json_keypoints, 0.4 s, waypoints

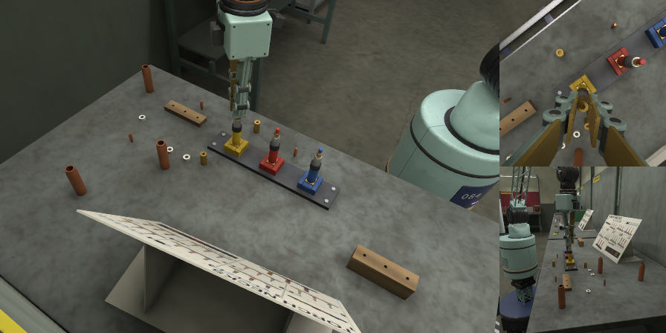R -78 -661 161, 0 0 -100, 100 2 0, 16. Base. Camera 545 -819 699, -62 20 -76, 23 97 6
{"arm": {"points": [-77.4, -660.8, 280.5, -95.8, -661.5, 160.6, -59.6, -660.7, 160.5]}, "base": [0.0, 0.0, 0.000]}

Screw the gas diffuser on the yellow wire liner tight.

{"arm": {"points": [-77.2, -660.6, 280.5, -102.9, -661.2, 160.5, -51.3, -660.1, 160.5]}, "base": [0.1, 0.1, 0.000]}
